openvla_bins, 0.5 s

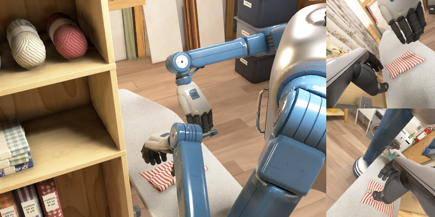R 138 76 1659, -1 78 62, 53 53 -66, 57, tips 22 28 177, 30 105 178, 6 105 178, -18 106 173, -39 109 155. L 17 202 1486, -1 78 62, 53 53 -66, 56, tips 21 -27 177, 30 -105 178, 6 -105 178, -17 -106 173, -39 -109 155. Camera 2028, -5 -84 -54

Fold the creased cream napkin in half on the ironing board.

133 177 127 123 132 127 70 128 136 128 128 119 128 128 119 128 128 120 127 128 120 128 118 145 174 125 129 127 70 128 120 128 128 137 128 128 137 128 128 138 128 128 137 128
